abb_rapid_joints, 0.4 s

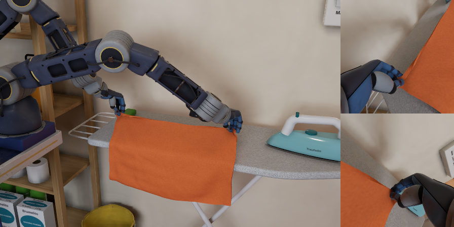R joints 81 66 14 64 71 36 -114, 529 -776 974, 34 -14 -93, 87 -34 37, 0, tips 14 38 101, 19 49 106, 8 48 106, -10 41 103. L joints -47 42 16 112 63 -33 -32, 529 -325 974, 5 -16 -99, -94 33 -10, 0, tips 13 -39 101, 18 -51 106, 2 -48 105, -10 -42 102. Torso joints 629. Camera -602 -962 1465, 88 32 -36, 35 -94 0
T_ROB_R: MoveAbsJ [81.3,66.4,14.2,63.9,71.2,36.2,-113.9], vmax, fine, tool0;
T_ROB_R: g_MoveTo 0.0;
T_ROB_R: Set_thumb [14.5,38.1,101.4];
T_ROB_R: Set_index [18.9,48.6,105.5];
T_ROB_R: Set_middle [7.6,47.9,106.0];
T_ROB_R: Set_ring [-10.5,41.4,102.6];
T_ROB_L: MoveAbsJ [-47.1,42.4,16.3,112.1,63.5,-32.7,-32.4], vmax, fine, tool0;
T_ROB_L: g_MoveTo 0.0;
T_ROB_L: Set_thumb [12.7,-39.0,101.5];
T_ROB_L: Set_index [18.1,-50.9,105.8];
T_ROB_L: Set_middle [2.5,-48.4,105.1];
T_ROB_L: Set_ring [-10.4,-42.2,102.4];
Set_torso [629.4];

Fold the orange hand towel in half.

T_ROB_R: MoveAbsJ [76.8,74.4,22.5,58.0,81.0,23.6,-122.9], vmax, fine, tool0;
T_ROB_R: Set_thumb [18.6,68.9,79.8];
T_ROB_R: Set_index [16.1,22.9,91.4];
T_ROB_R: Set_middle [4.2,34.4,98.5];
T_ROB_R: Set_ring [-10.5,41.3,102.6];
T_ROB_L: MoveAbsJ [-45.2,51.6,11.9,101.8,57.0,-34.8,-32.3], vmax, fine, tool0;
T_ROB_L: Set_thumb [18.9,-70.5,79.4];
T_ROB_L: Set_index [16.1,-23.5,91.8];
T_ROB_L: Set_middle [4.1,-35.3,98.2];
T_ROB_L: Set_ring [-10.4,-42.6,102.4];
